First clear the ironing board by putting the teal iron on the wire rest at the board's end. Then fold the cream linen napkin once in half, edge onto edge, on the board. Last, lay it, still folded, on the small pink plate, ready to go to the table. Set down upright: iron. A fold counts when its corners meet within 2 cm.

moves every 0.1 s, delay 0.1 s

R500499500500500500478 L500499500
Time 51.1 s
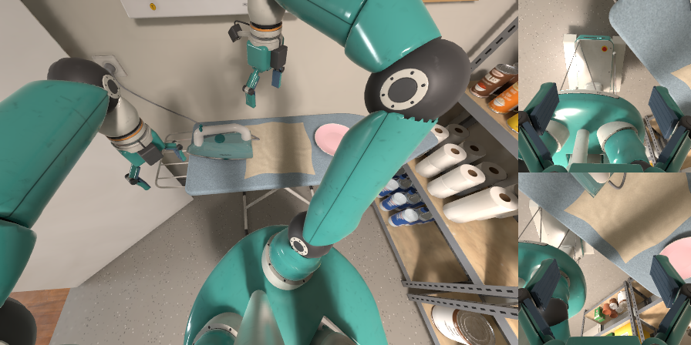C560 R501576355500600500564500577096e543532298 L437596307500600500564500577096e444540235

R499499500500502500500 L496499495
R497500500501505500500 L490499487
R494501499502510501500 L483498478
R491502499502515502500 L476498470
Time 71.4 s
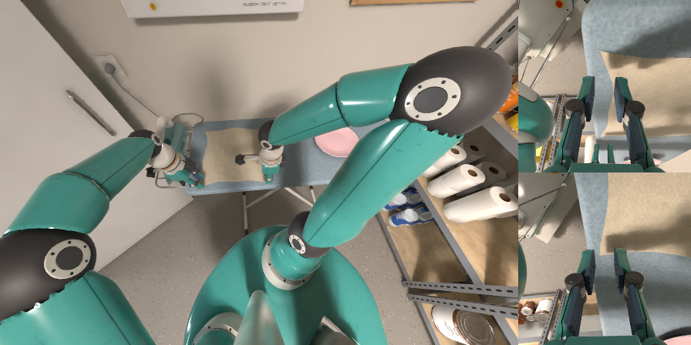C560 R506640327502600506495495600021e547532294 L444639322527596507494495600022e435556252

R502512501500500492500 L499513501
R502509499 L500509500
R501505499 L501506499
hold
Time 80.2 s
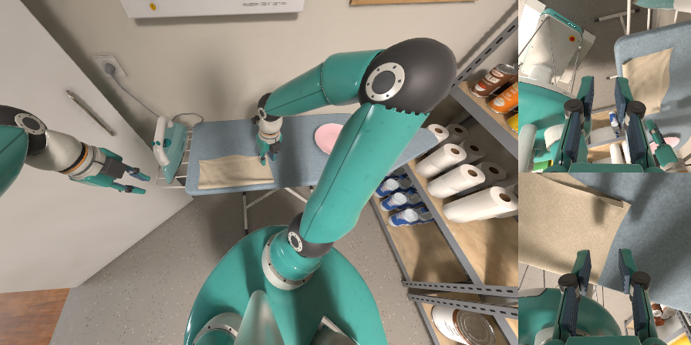C560 R506637343498600498591502541032e543534301 L417601298514598514514484598024e432539223

R502502494500524504500 L495495489
R502502495500519503500 L499497497499501501500
R501503497500513502500
R501504499500508501500
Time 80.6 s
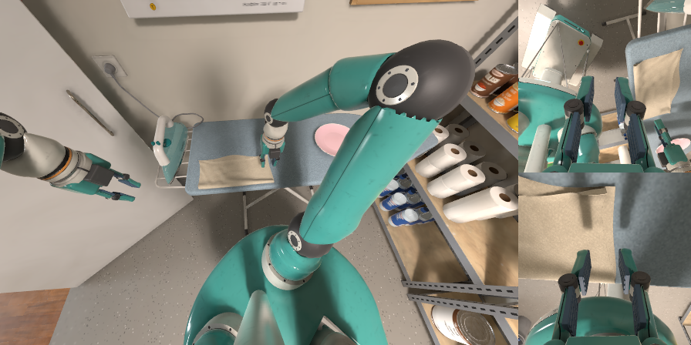C560 R506638341493600500599507511032e544533299 L416600295512599512516486598024e432538221

R501502500500504500500
hold
R500499500500500500500
hold
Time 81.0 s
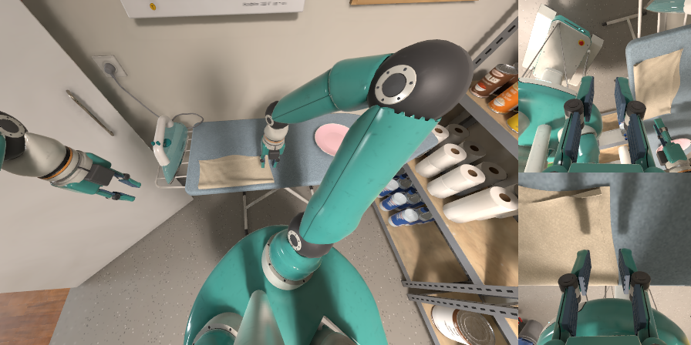C560 R506639341493600500599507508032e544533299 L416600296512599511516487598024e432538221

hold
hold
R501505498
R501512498
R501514498500499500500
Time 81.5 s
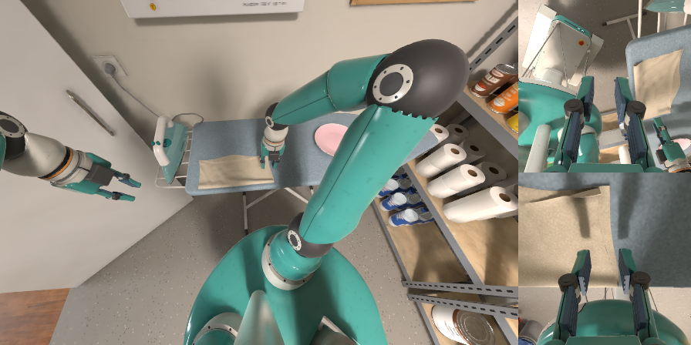C560 R506642341493600500599507508032e543534301 L416600296512599511516487598024e432538221

R500512499
R500508499
R501504499
R501501500
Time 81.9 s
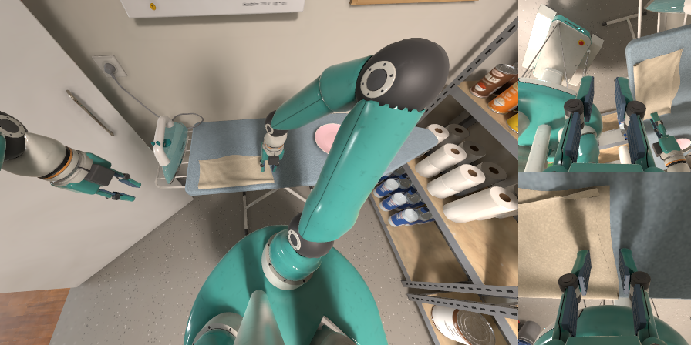C560 R507646341493600500599507509031e542535304 L416600296512599511516487598024e432538221

hold
hold
R498501499 L500499500
R494501499
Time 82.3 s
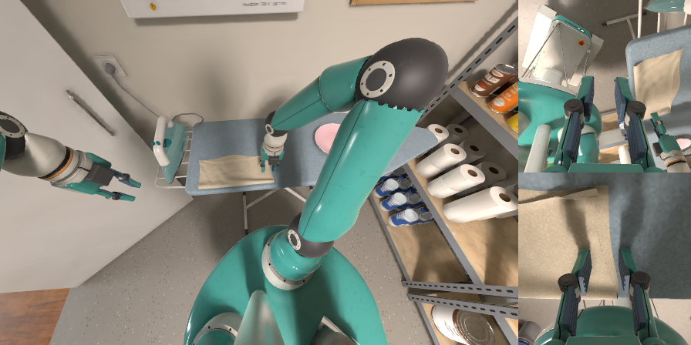C560 R507646341493600500599507509032e542535304 L416600296512599511516487598024e432538221

R491501499500500501468
R489501499500500501500
R491501499
hold
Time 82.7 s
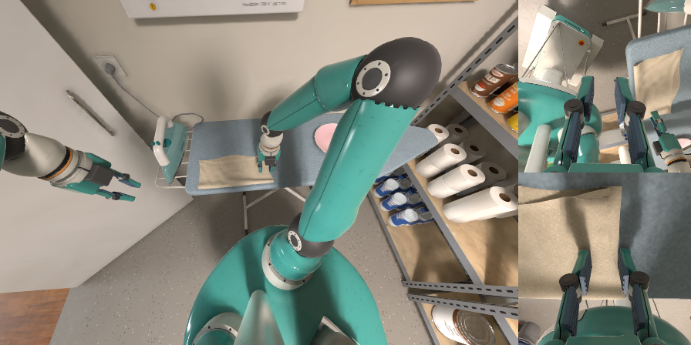C560 R503646340494600500599506509025e541535305 L416600296512599511516487598024e432538221

R498500499
hold
hold
hold
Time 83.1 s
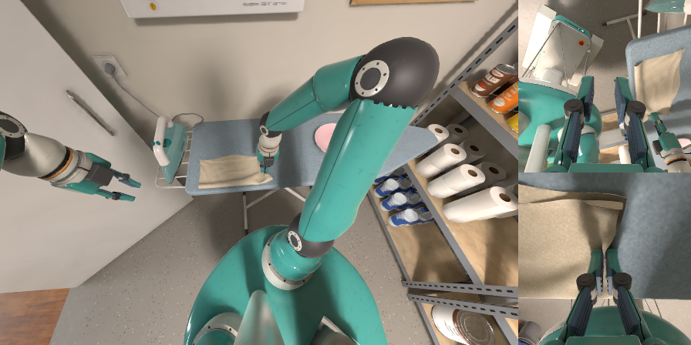C560 R502646340493600500599507509002e541535305 L416600296512599511516487598024e432538221

hold
hold
R504492500
R508484501
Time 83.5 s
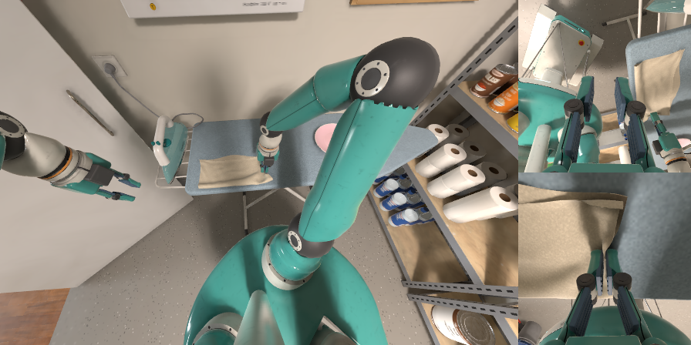C560 R503646340493600500599507509002e541535305 L416600296512599511516487598024e432538221

R510479501
R511477500
R510479501
R509483501
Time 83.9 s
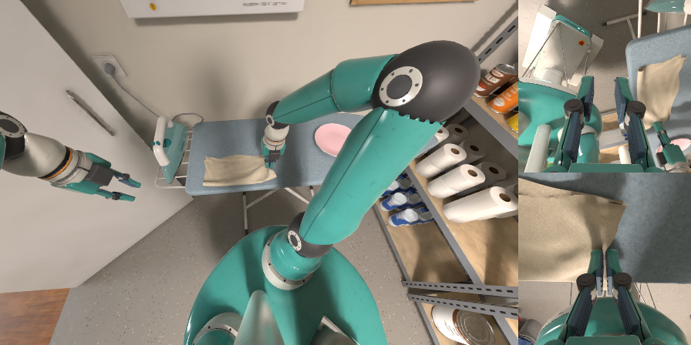C560 R507637340493600500599507509002e545533298 L416600296512599511516487598024e432538221

R505490500
hold
hold
hold
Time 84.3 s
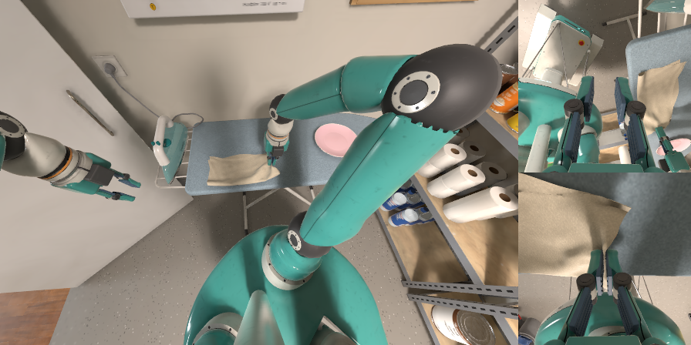C560 R509634340493600500599507509002e547532294 L416600296512599511516487598024e432538221

hold
hold
R508495504500498500500
R517490507500497500500
